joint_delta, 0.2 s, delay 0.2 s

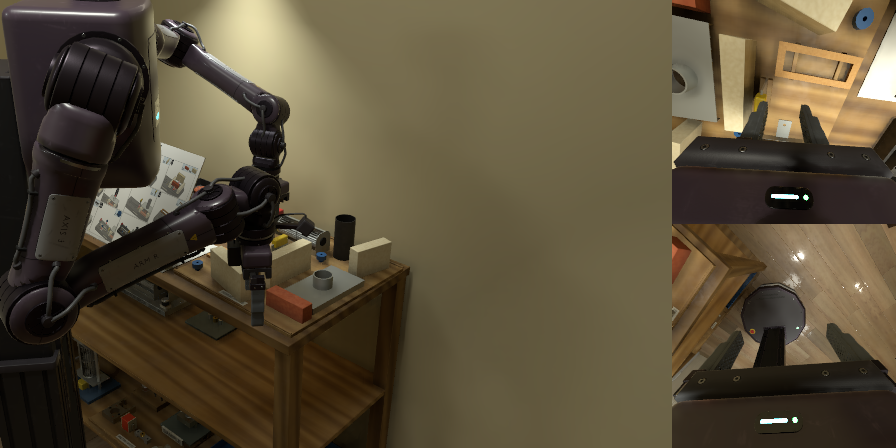R joints -22 8 -24 133 -5 -109 31, 288 -107 188, 0 0 -100, 0 -100 0, 110. L joints 57 74 -87 109 -65 -17 -16, 358 347 126, -1 0 -100, -69 73 1, 42. Torso joints 931. Base. Camera 193 -1067 776, 22 89 -41, 98 -21 6

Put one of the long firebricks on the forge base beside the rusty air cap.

R499501498500500501503500 L506370508464456464544500 B500500500
